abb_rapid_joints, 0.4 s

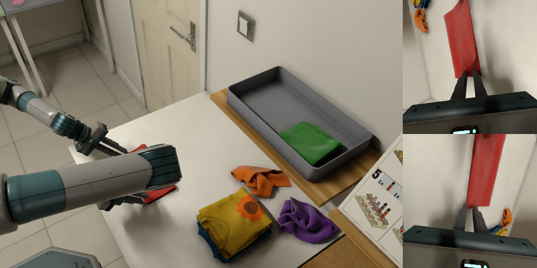R joints 85 11 -141 126 -160 84 52, 503 -89 37, 63 0 -77, 77 0 63, 18. L joints 28 44 -66 126 10 -68 159, 529 143 39, 61 -25 -75, -77 3 -64, 18. Torso joints 782. Base. Camera 298 -794 1115, 37 58 -73, 84 -54 0
T_ROB_R: MoveAbsJ [84.6,11.3,-141.0,126.1,-160.0,83.7,52.1], vmax, fine, tool0;
T_ROB_R: g_MoveTo 17.6;
T_ROB_L: MoveAbsJ [27.7,44.1,-65.9,126.5,10.1,-68.0,158.7], vmax, fine, tool0;
T_ROB_L: g_MoveTo 18.2;
Set_torso [781.7];
Set_base [0.0,0.0,0.0];

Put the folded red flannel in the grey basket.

T_ROB_R: MoveAbsJ [88.1,17.6,-131.6,128.8,-144.5,75.5,39.8], vmax, fine, tool0;
T_ROB_R: g_MoveTo 21.6;
T_ROB_L: MoveAbsJ [31.4,44.1,-60.6,130.1,29.0,-79.5,155.5], vmax, fine, tool0;
T_ROB_L: g_MoveTo 21.2;
Set_base [-0.2,0.1,0.0];
